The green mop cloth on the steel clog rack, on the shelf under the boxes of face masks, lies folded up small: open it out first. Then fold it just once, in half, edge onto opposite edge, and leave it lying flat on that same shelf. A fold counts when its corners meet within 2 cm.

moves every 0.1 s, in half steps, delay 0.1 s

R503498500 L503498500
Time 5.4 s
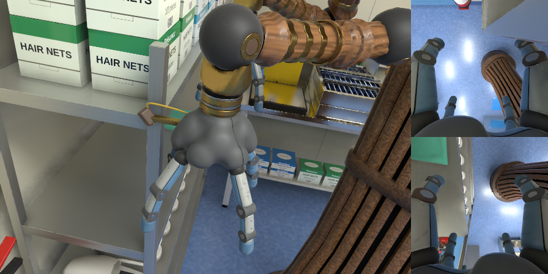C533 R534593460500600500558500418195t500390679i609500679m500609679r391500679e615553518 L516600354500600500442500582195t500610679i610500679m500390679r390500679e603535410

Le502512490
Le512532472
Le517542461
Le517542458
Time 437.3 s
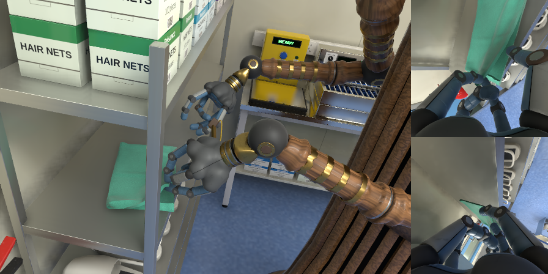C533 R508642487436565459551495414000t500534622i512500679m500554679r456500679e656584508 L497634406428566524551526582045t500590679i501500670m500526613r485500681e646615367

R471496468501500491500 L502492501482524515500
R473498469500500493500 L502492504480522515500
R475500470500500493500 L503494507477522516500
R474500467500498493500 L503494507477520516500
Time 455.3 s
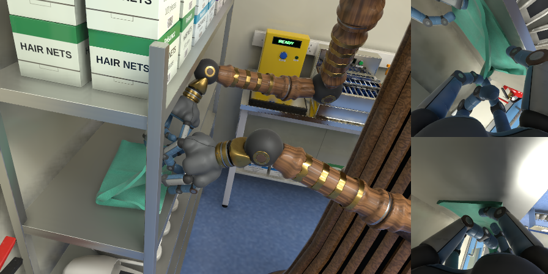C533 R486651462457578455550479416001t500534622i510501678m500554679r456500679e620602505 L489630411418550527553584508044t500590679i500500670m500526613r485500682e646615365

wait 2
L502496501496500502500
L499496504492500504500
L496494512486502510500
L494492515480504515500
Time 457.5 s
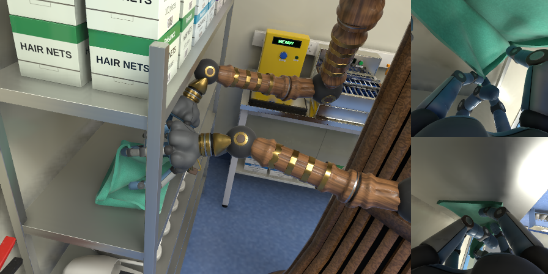C533 R486651462457578455550479416000t500534622i510501678m500554679r456500679e620602505 L471627420403524504519586452044t500590679i500500670m500526613r485501682e636611378

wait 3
Lt500505501
Lt500504502
Lt500504502
Lt500506501
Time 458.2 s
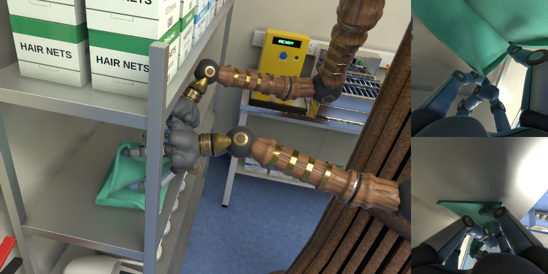C533 R486651462457578455550479416001t500534622i510501678m500554679r456500679e620602505 L471627420403524504519586452048t500594680i500500670m500526613r485501682e636611378

Lt500508500
Lt500509499
Lt500510498
Lt500510498
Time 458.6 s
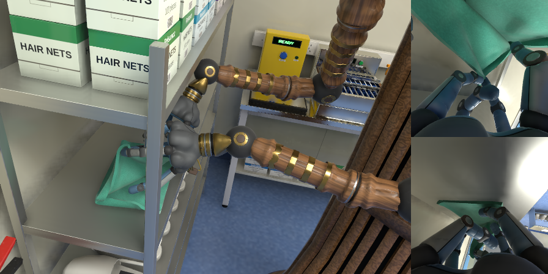C533 R486651462457578455550479416000t500534622i510501678m500554679r456500679e620602505 L471627420403524504519586452056t500602680i500500670m500526613r485501682e636611378

Lt500509498
Lt500509498
Lt500507498
Lt500505498
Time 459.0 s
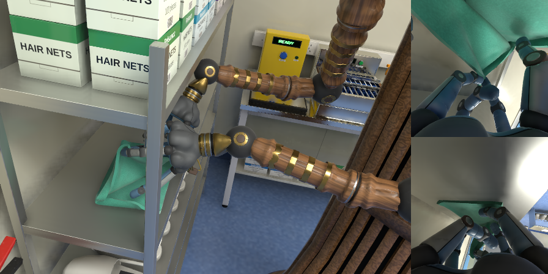C533 R486651462457578455550479416000t500534622i510501678m500554679r456500679e620602505 L471627420403524504519586452070t500615678i500500670m500526613r485501682e636611378

hold
hold
hold
hold
hold
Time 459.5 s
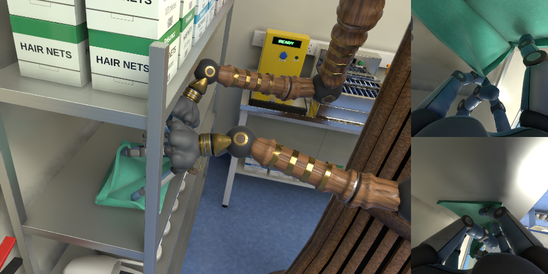C533 R486651462457578455550479416000t500534622i510501678m500554679r456500679e620602505 L471627420403524504519586452073t500619676i500500670m500526613r485501682e636611378

hold
hold
hold
hold
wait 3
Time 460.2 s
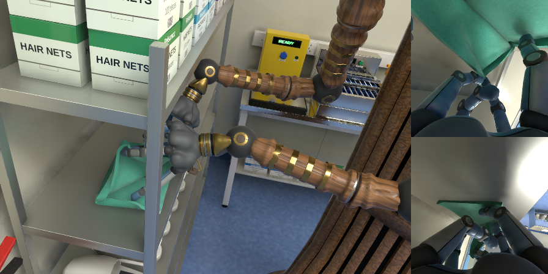C533 R486651462457578455550479416000t500534622i510501678m500554679r456500679e620602505 L471627420403524504519586452073t500619676i500500670m500526613r485501682e636611378

hold
hold
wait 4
L500500500498500499500
L496502499497500500500
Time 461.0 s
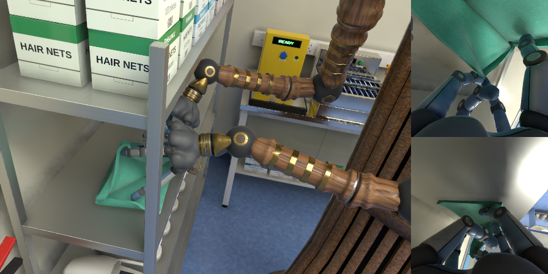C533 R486651462457578455550479416001t500534622i510501678m500554679r456500679e620602505 L471627420403524504519586452073t500619676i500500670m500526613r485501682e636610378

L493504500494500501500
L490506500493502500500
L491504499493502500500
L495506494491502499500t500503499
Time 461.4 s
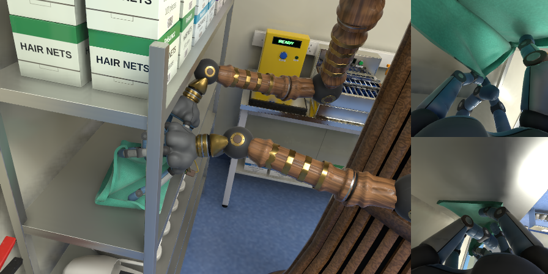C533 R486651462457578455550479416000t500534622i510501678m500554679r456500679e620602505 L469628421403524503519584449073t500618676i500500670m500526613r485501682e634610379

L498506489487504498500t500507497
L499506487487504498500t500512494
L501510488486504500500t500514492
L504512488487504501500t500515491
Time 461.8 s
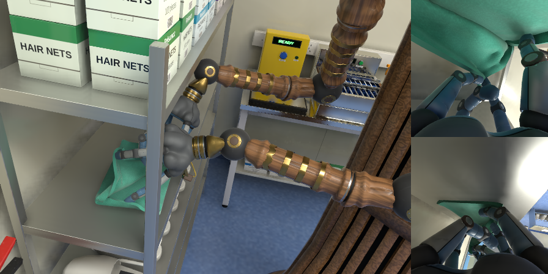C533 R486651462457578455550479416000t500534622i510501678m500554679r456500679e620602505 L467629419403526503519578440077t500622675i500500670m500526613r485501682e633609379

L505514486490502500500t500512491
L504514488493502500500t500504495
L504512491496502499500t500504495
L503510492t500499498
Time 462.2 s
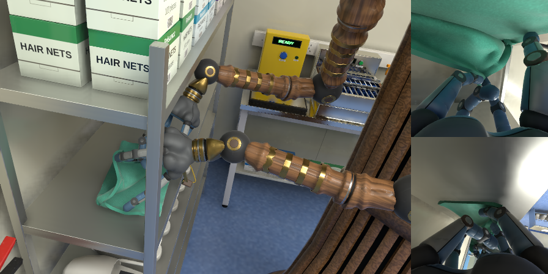C533 R486651462457578455550479416000t500534622i510501678m500554679r456500679e620602505 L468631418403526503517572433079t500624673i500500670m500526613r485501682e633610378

L502504494502500501500t500501500
Lt500496504
Lt500487508
Lt500487508
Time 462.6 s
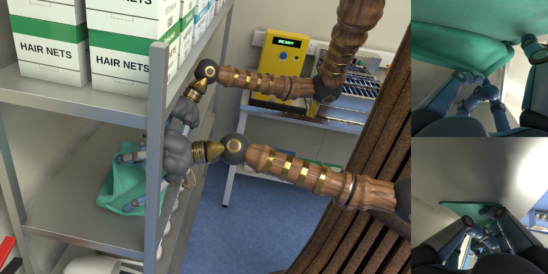C533 R486651462457578455550479416000t500534622i510501678m500554679r456500679e620603505 L468632417404526503517571432074t500619675i500500670m500526613r485501682e633610377

Lt500491505
Lt500505498
L504498501t500509496
Lt500509496
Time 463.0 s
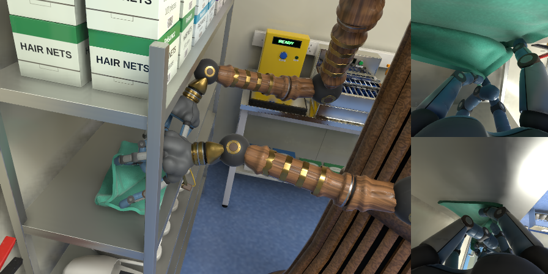C533 R486651462457578455550479416001t500534622i510501678m500554679r456500679e620602505 L467632417403526503517572432064t500610681i500500670m500526613r485501682e633610377

hold
Lt500510494
Lt500514491
Lt500513491
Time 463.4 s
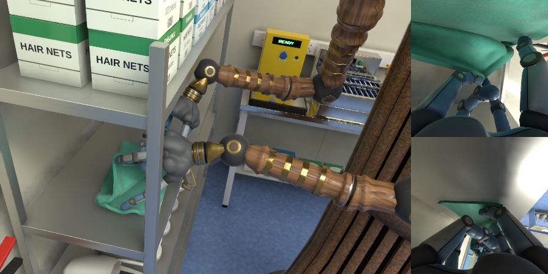C533 R486651462457578455550479416000t500534622i510501678m500554679r456500679e620602505 L468632417403525503516572432072t500617677i500500670m500526613r485501682e633610377

Lt500517488
Lt500517489
Lt500510495
Lt500497504
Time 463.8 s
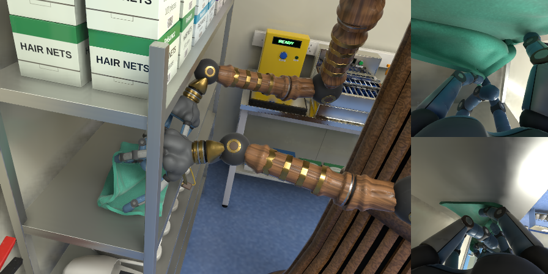C533 R486651462457578455550479416001t500534622i510501678m500554679r456500679e620602505 L467631417403525504516571431080t500625671i500500670m500526613r485501682e633610377

Lt500487509
Lt500487508
hold
Lt500499500
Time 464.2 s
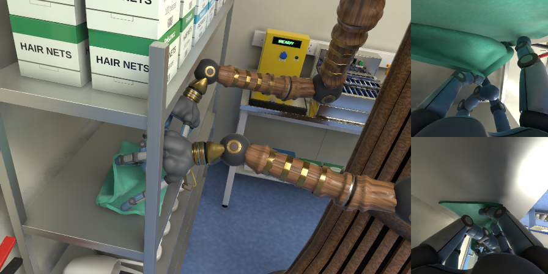C533 R486651462457578455550479416000t500534622i510501678m500554679r456500679e620603505 L468632417403526503517571432067t500612680i500500670m500526613r485501682e633610377

Lt500505497
Lt500506496
Lt500506496
Lt500512492
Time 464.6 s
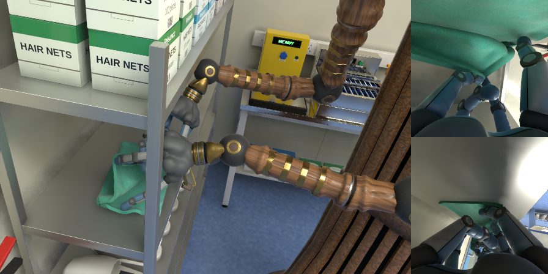C533 R486651462457578455550479416000t500534622i510501678m500554679r456500679e620602505 L468632417403526503517572432070t500616678i500500670m500526613r485501682e633610377

Lt500518489
Lt500522487
Lt500515491
Lt500509495
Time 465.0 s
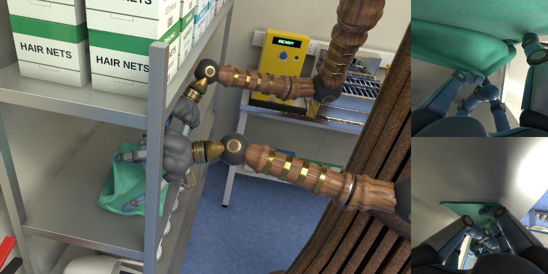C533 R486651462457578455550479416001t500534622i510501678m500554679r456500679e620602505 L467631418403525504516571431081t500626672i500500670m500526613r485501682e633610377

Lt500504498
Lt500497503
Lt500494504
hold
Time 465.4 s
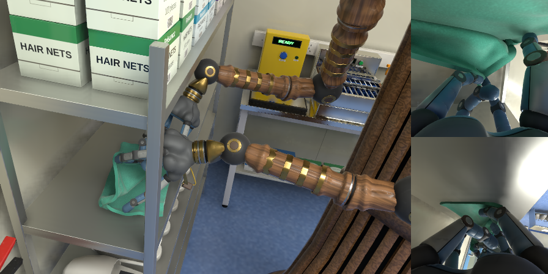C533 R486651462457578455550479416000t500534622i510501678m500554679r456500679e620602505 L468632417403526503517570431076t500621676i500500670m500526613r485501682e633610377

hold
Lt500503498
Lt500508495
Lt500512492
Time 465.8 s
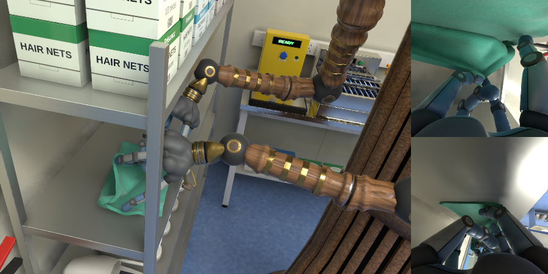C533 R486651462457578455550479416001t500534622i510501678m500554679r456500679e620602505 L468632417403526503517571431073t500618677i500500670m500526613r485501682e633610377

Lt500515490
Lt500516490
hold
Lt500507497
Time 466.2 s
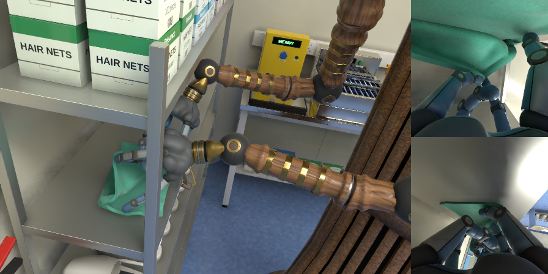C533 R486651462457578455550479416000t500534622i510501678m500554679r456500679e620602505 L467631418403525504516571431080t500625672i500500670m500526613r485501682e633610377

Lt500501500
Lt500497503
Lt500497503
Lt500497502
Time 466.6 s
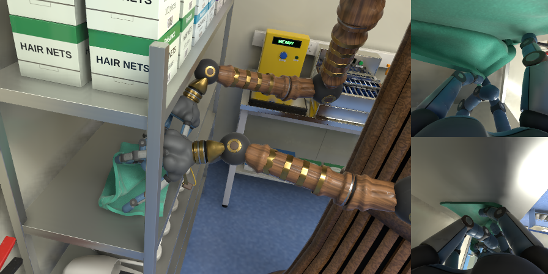C533 R486651462457578455550479416000t500534622i510501678m500554679r456500679e620602505 L468632417403526503517570431076t500621676i500500670m500526613r485501682e633610377

Lt500496501
Lt500505496
Lt500504496
Lt500505495
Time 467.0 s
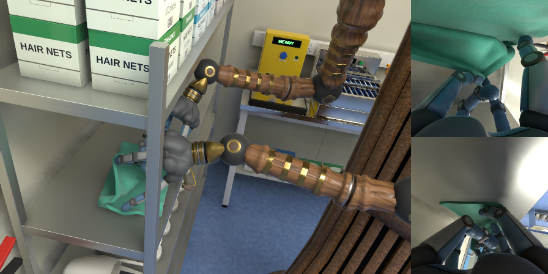C533 R486651462457578455550479416000t500534622i510501678m500554679r456500679e620602505 L468632417403526503517571432073t500619676i500500670m500526613r485501682e633610377

Lt500509493
L504500498t500512492
Lt500510495
Lt500498503
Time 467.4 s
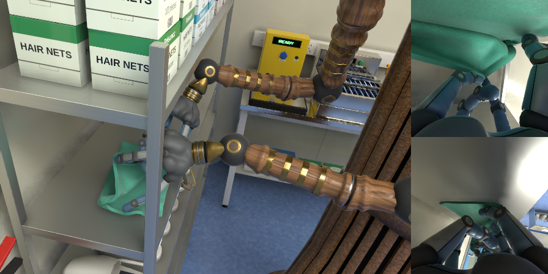C533 R486651462457578455550479416000t500534622i510501678m500554679r456500679e620602505 L468631417403525503516571432077t500622672i500500670m500526613r485501682e633610377

Lt500487509
Lt500487508
Lt500487507
Lt500502499
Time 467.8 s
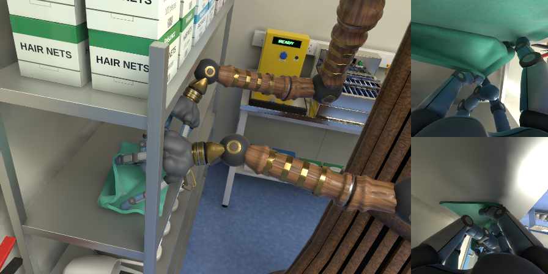C533 R486651462457578455550479416000t500534622i510501678m500554679r456500679e620603505 L468632417403526503517571432066t500611680i500500670m500526613r485501682e633610377

Lt500508496
hold
Lt500505497
Lt500508496
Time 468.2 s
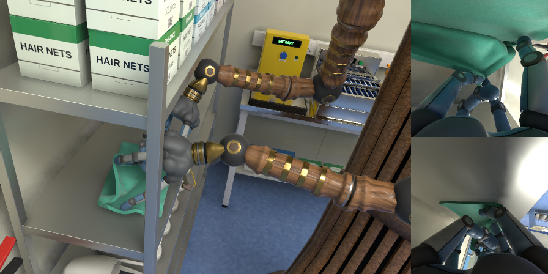C533 R486651462457578455550479416000t500534622i510501678m500554679r456500679e620602505 L468632417403526503517572432071t500616677i500500670m500526613r485501682e633610377

Lt500514492
Lt500519489
Lt500521487
Lt500519487
Lt500514490
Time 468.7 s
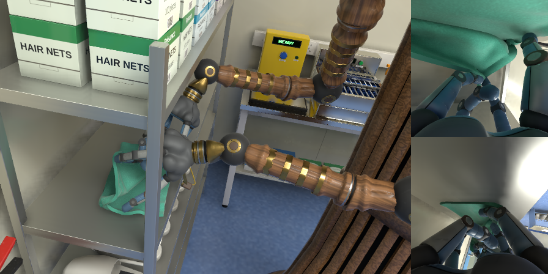C533 R486651462457578455550479416001t500534622i510501678m500554679r456500679e620602505 L467631418403525504516571431081t500626672i500500670m500526613r485501682e633610377

Lt500506495
Lt500501499
Lt500499500
hold
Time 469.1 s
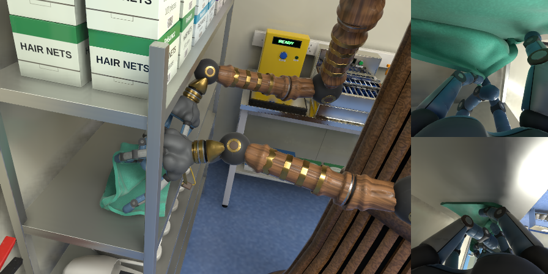C533 R486651462457578455550479416000t500534622i510501678m500554679r456500679e620602505 L468631417403525503516571431080t500625672i500500670m500526613r485501682e633610377

hold
hold
hold
hold
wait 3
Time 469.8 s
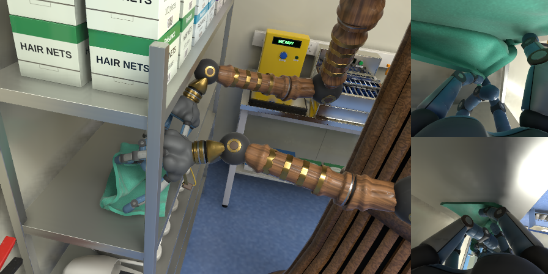C533 R486651462457578455550479416000t500534622i510501678m500554679r456500679e620602505 L468631417403526503517570431077t500623673i500500670m500526613r485501682e633610377

hold
hold
hold
hold
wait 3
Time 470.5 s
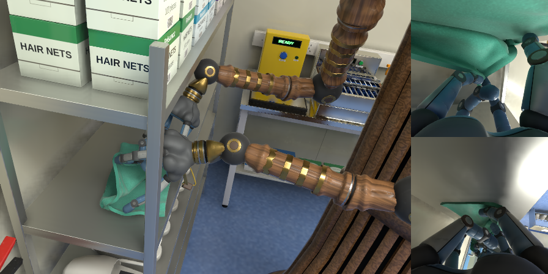C533 R486651462457578455550479416000t500534622i510501678m500554679r456500679e620602505 L468631417403526503517570431078t500623673i500500670m500526613r485501682e633610377

hold
hold
hold
hold
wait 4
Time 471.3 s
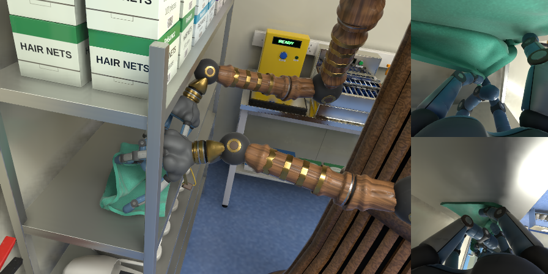C533 R486651462457578455550479416000t500534622i510501678m500554679r456500679e620602505 L468631417403526503517570431078t500623673i500500670m500526613r485501682e633610377

hold
hold
hold
hold
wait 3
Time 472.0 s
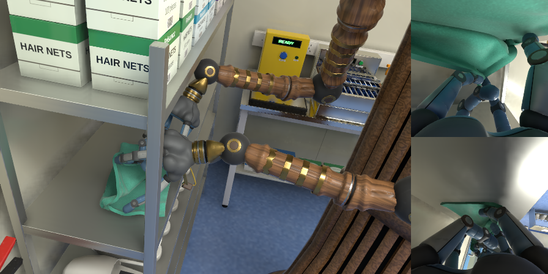C533 R486651462457578455550479416001t500534622i510501678m500554679r456500679e620602505 L468631417403526503517570431078t500623673i500500670m500526613r485501682e633610377

hold
hold
Lt500489503
Lt500476508
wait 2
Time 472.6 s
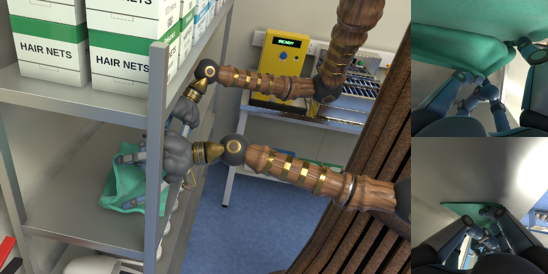C533 R486651462457578455550479416000t500534622i510501678m500554679r456500679e620602505 L468632417403526503517571432058t500603680i500500670m500526613r485501682e633610377

hold
hold
hold
hold
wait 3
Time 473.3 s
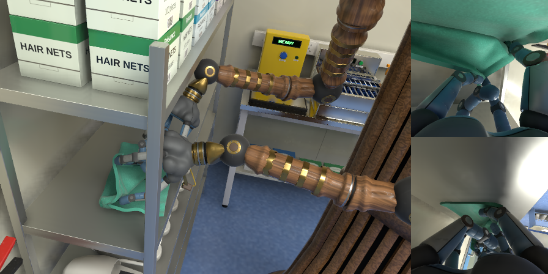C533 R486651462457578455550479416000t500534622i510501678m500554679r456500679e620602505 L468632417403526503517572432054t500599681i500500670m500526613r485501682e633610377

hold
hold
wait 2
L506496499504500498500
L510494500511500495500
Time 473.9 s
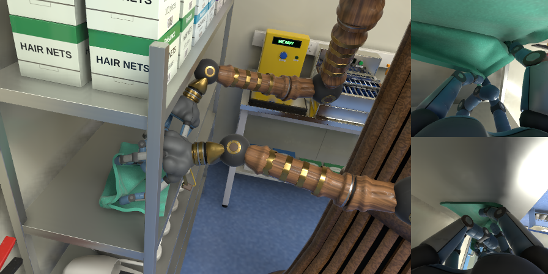C533 R486651462457578455550479416000t500534622i510501678m500554679r456500679e620602505 L468632417404526504517572433054t500599681i500500670m500526613r485501682e633610377

L516490499519498494500
L521486498526496491500
L524486497530496489500
L524488497532498488500
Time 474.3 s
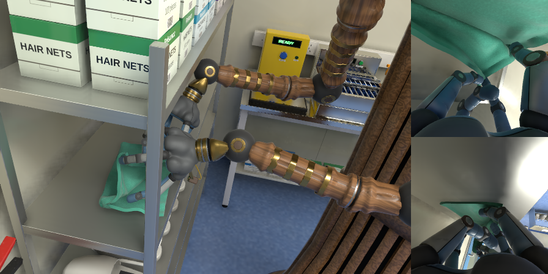C533 R486651462457578455550479416001t500534622i510501678m500554679r456500679e620602505 L471630417405531506523581446054t500599681i500500670m500526613r485501682e635611375

L521490498532498488500
L519492497531496487500
L519494497531494487500
L521496495530494485500
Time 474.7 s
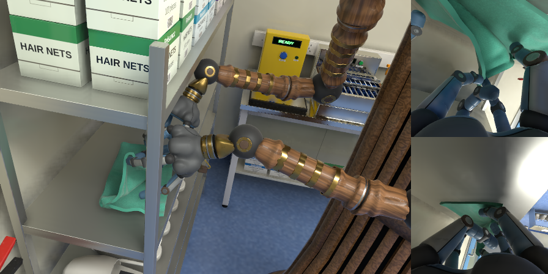C533 R486651462457578455550479416000t500534622i510501678m500554679r456500679e620602505 L476629416409539512534590471054t500599681i500500670m500526613r485501682e638612372

L519498494530492485500
L517498493529492486500
L517498493528492485500
L517500490529492483500
